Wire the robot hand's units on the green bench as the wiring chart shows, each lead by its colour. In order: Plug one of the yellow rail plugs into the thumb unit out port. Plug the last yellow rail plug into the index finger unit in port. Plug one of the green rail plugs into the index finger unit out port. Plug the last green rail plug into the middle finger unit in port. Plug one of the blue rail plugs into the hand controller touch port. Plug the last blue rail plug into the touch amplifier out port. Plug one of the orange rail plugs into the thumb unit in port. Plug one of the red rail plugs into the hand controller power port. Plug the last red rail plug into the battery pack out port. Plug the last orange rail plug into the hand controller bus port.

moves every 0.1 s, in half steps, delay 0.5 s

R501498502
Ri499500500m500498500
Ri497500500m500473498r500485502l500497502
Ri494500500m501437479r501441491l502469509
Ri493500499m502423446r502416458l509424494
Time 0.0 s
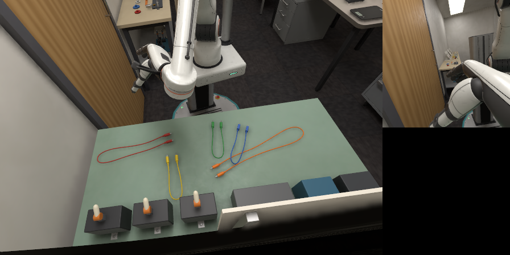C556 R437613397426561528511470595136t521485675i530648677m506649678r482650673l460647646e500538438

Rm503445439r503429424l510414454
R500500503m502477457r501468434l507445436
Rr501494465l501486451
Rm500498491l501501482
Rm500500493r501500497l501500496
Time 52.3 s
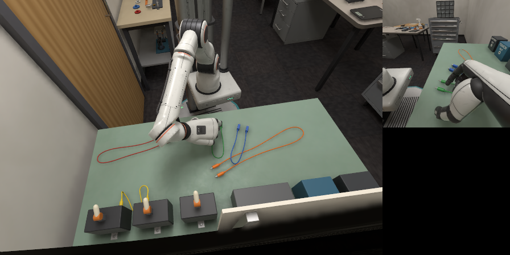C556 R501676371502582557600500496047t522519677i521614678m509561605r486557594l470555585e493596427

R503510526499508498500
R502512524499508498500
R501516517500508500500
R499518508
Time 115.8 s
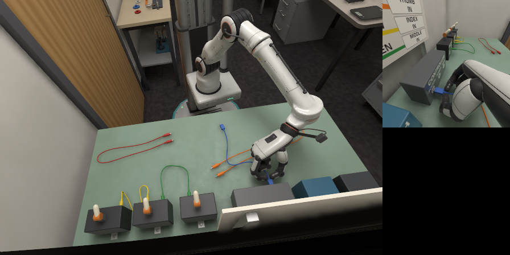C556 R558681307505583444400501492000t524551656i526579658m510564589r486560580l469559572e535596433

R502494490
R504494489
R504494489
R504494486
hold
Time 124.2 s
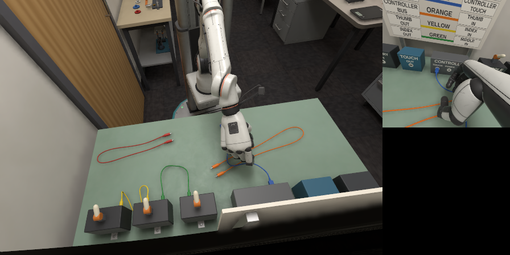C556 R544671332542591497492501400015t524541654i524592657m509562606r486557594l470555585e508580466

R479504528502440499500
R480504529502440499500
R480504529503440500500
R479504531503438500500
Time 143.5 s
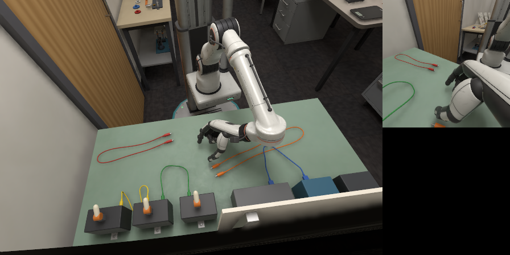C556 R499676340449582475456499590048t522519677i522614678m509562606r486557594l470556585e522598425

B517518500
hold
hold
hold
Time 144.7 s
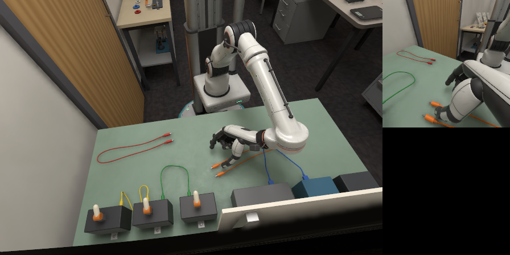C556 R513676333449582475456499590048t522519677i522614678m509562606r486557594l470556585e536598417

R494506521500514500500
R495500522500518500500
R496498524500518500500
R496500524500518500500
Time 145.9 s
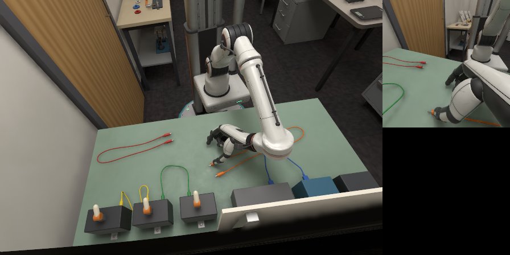C556 R507681341444582486477501597051t523516677i522613678m509562606r486557594l470556585e532599416

R511498485500494500500t500508498i500499498m500500499
R511500485500494500500t501520491i501496497m500500496r500500497l500500497
R513502484500494500500t499506492i500497500m500499500r500500501l501500500
R513504484500494500500t500504487i500497502m500500501r500500501l500500501
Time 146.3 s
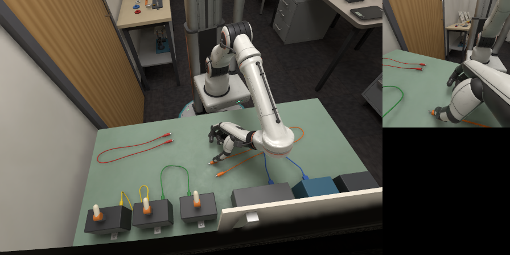C556 R508678341445582485475500597042t522517677i524599657m509562606r486557594l470556585e533599416

R511506485498494501500t501505485i500498502
R510508490t502509487
R506512492500496500500t502509493
R502508496t501507498
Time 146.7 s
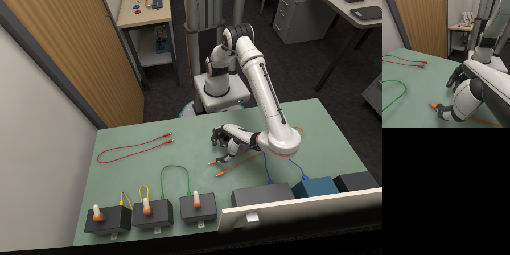C556 R511679337445582483471500596024t522531670i525592655m509562603r486557592l470556583e535600414

R500502500t500502499i500498499
Rt501506498i501493497m500500498r500500497l501500498
Rt501500500i500500499m500500501r500500499l501500500
R500496500t501501501i500502501m500500501r500500501
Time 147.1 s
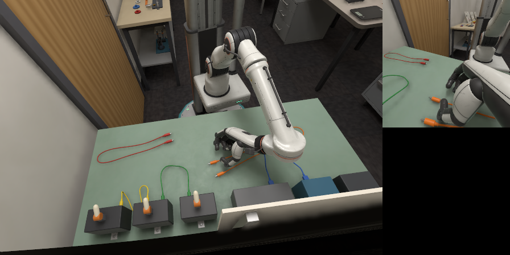C556 R513681334445582482467500595018t524537655i525591657m509562605r486557594l469556585e536602413

R502488499498496501500t500496509i499507508r500500501
R506478498498494501500t499486518i497515518
R507474496500494500500t498480520i497522520
R506478495502494499500t498482513i498517512
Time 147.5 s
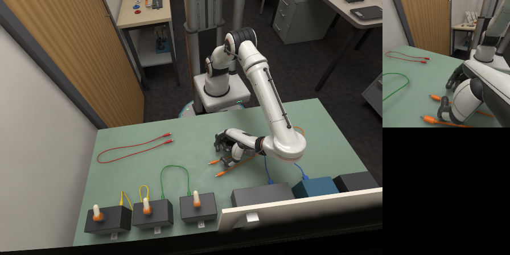C556 R513681334446582481467500594010t524543653i525587655m509562604r486557592l470556584e536602413

R503486497t498490505i499509504
hold
hold
hold
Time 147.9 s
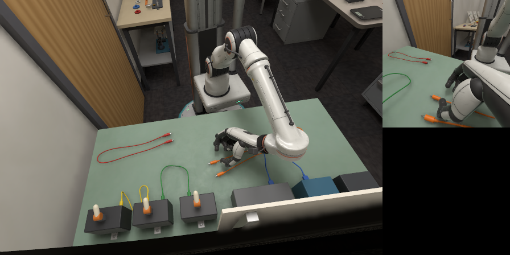C556 R514678333446582479464500593033t524529671i522605674m509562605r486557594l470556585e537601414

R484506500
R470514499
R472522497499500498500
R483526498499498498500
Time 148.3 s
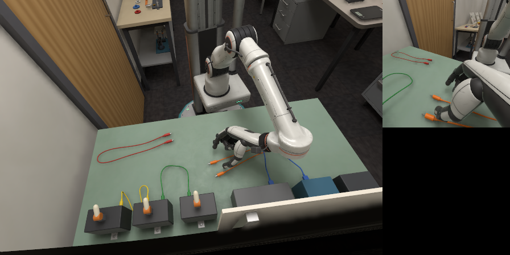C556 R515676332447582479462500593047t522519676i521614678m509562605r486557594l470556585e537601414

R492518491497494500500
R497506484498488501500
R500498482500484500500
R502498480502484499500
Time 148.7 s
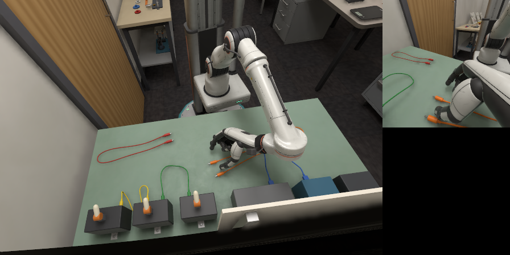C556 R510679332447582479462500593048t522519676i521614678m509562605r486557594l470556585e535601414

R502498480499484498500
R502498480499486498500
R503496482500488500500
R505496481t500501499i500496495
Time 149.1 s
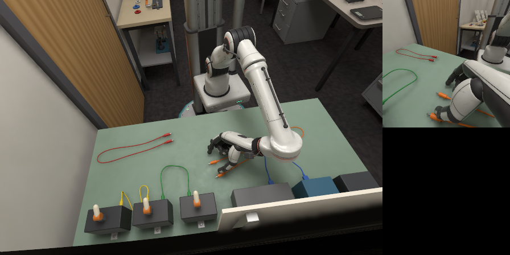C556 R509682329448582474456500590047t522519676i521614678m509562605r486557594l470556585e535601413

R504490489498500501500t500506492i501490485
R502482499498508501500t501511483i502488480
R504480507499514498500t501509483i502490485
R506488513499518498500t500503491i502490493
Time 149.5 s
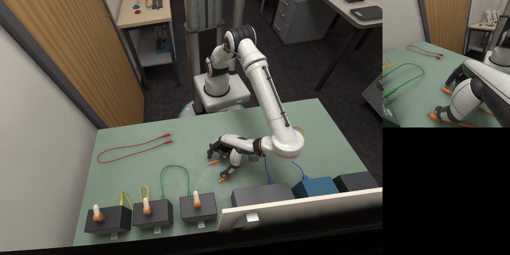C556 R510682324452582469447500585047t522519676i521614678m509562605r486557594l470556585e536601414

R507496515500518500500t501505494i502490499
R508502516500518500500t502510496i501495500
R510504518500520500500i500497500
R508506516500518500500t501507499
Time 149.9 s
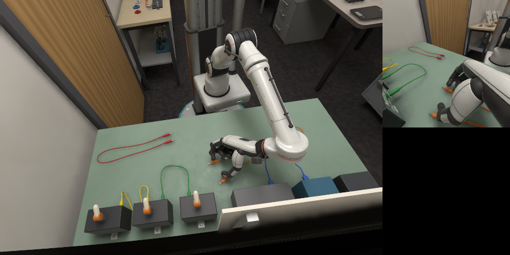C556 R511679323450582471451501587029t523530661i523600658m509562605r486557594l470556585e536603412

R506512513500516500500t499496499i500497499
R505514512500514500500t499501498i501492497m500500497r500500498l500500498
R502508506t500502500i500499500m499500500r500500501l500499500
Rt501506499i501497499m500500499r500500499l500500499
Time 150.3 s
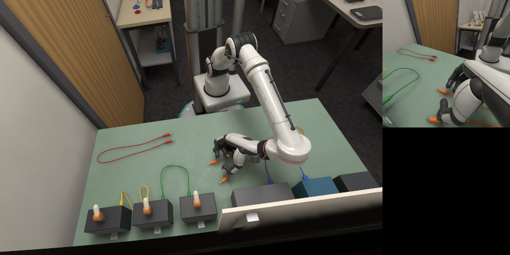C556 R513679326447582478463501593017t524539655i525592657m509562605r486557594l470556585e537606409

Rt500503501i499504502m500500502r500500501l500500501
hold
R497500503t500500501i499503501
R488504502500498500500
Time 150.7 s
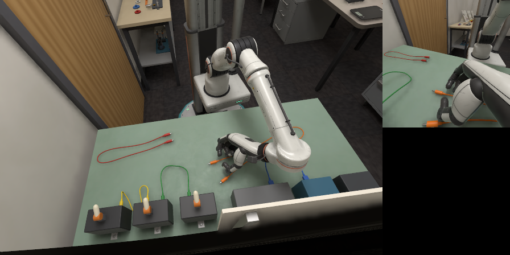C556 R514681329445582483472501596013t524540654i525587655m509562604r486557593l470555584e537608407

R478508502500496500500
R474512503500496500500
R476514502500494500500
R486518501
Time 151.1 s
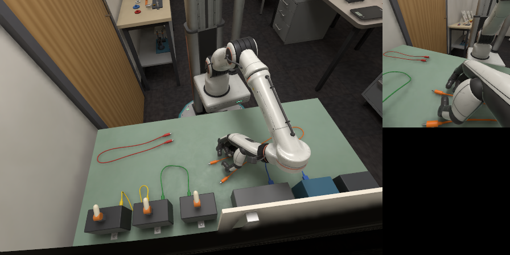C556 R514681329445582483472501596012t524543655i524590657m509562605r486557594l469555584e537608407

R494516502502498499500
R498510501
R498502501500498500500
hold
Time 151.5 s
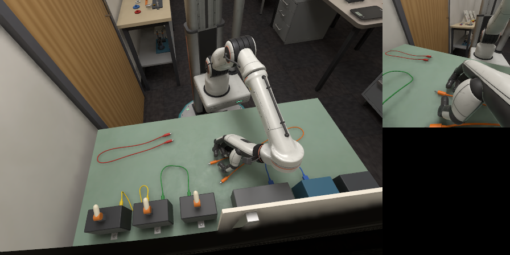C556 R510684329445582482469500595012t524543655i524591657m509562605r486557594l469555585e535607408

hold
hold
hold
R498500501
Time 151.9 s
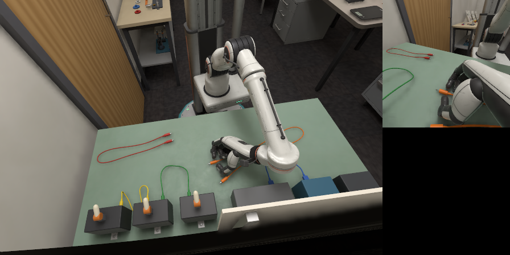C556 R509687329446582482468500595012t524543655i524591657m509562605r486557594l469555585e535607407

hold
R498502501t500503500i500497500
R500500503t500506500i501495500
Ri501495500
Ri501495500
Rt500502500i500495500
Ri500495500
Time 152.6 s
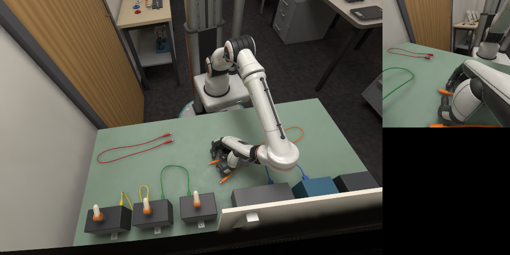C556 R509687329446582481467500595011t524544655i525590657m509562605r486557594l469555585e535607407

Rt500503500i500495500
Rt500503500i501494500
Rt500504500i501494500
Rt500504500i500499500
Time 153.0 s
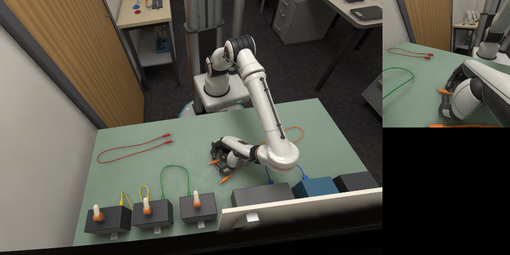C556 R509687329446582481467500595002t524549655i526584657m509562605r486557594l469555585e535607408

R498500501t500502498i500498498
Rt501504497i501495496m500500496r500501497l501501497
Rt501506496i501492495r500500496l501501496
Ri501493496m500500495r500500496
